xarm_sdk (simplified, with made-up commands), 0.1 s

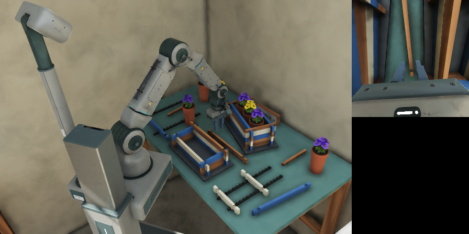R 497 -245 881, 0 0 -100, -81 58 0, 26. Base. Camera -766 -626 1913, 73 36 -59, 38 -92 -9
arm.set_servo_cartesian([496.8, -245.0, 880.7, 179.8, 0.1, -125.5])
arm.set_gripper_position(201)
base.move(0.0, 0.0, 0.0)

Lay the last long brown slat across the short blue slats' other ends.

arm.set_servo_cartesian([496.8, -245.0, 867.7, 179.8, 0.1, -125.5])
